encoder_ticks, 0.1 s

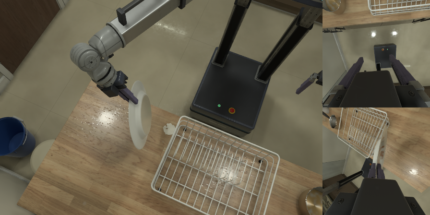R joints 24 194 194 24 -103 -42, 761 -379 1251, -5 46 -89, 35 -82 -45, 3. L joints 0 2 33 0 -90 0, 485 169 1225, -1 0 -100, 0 -100 0, 80. Torso joints 974. Camera 1030 -167 2047, -33 -14 -93, -40 92 1
2319,194,194,2326,873,1572,3,2048,2,33,2050,1019,2048,80,974

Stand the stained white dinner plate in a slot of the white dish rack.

2320,196,196,2360,860,1598,0,2049,2,33,2050,1019,2047,80,974
